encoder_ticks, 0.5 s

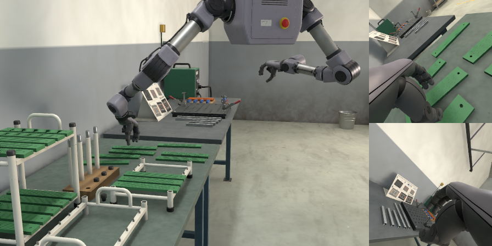R joints -35 26 136 9 -22 9, 394 -282 350, 62 11 -78, 74 24 63, 43, tips 15 18 124, 23 76 125, 5 76 125, -11 40 66, -27 38 59. L joints -16 47 79 87 -49 -71, 318 505 75, -1 1 -100, -74 67 1, 50, tips 15 -14 124, 23 -79 125, 5 -80 125, -11 -40 66, -27 -38 59. Torso joints 679. Base. Camera -1451 924 556, 91 -36 -21, -37 -93 0
1644,2344,3600,2148,1798,2145,43,15,18,124,23,76,125,5,76,125,-11,40,66,-27,38,59,1869,2579,2947,3039,1495,1236,50,15,-14,124,23,-79,125,5,-80,125,-11,-40,66,-27,-38,59,679,0,0,2048

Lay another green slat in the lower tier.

1644,2345,3599,2149,1799,2146,43,15,18,124,23,77,125,5,76,126,-11,40,66,-27,37,60,1970,2495,2852,2955,1507,1274,51,15,-13,124,23,-79,125,5,-80,125,-12,-40,66,-27,-38,59,679,0,0,2048
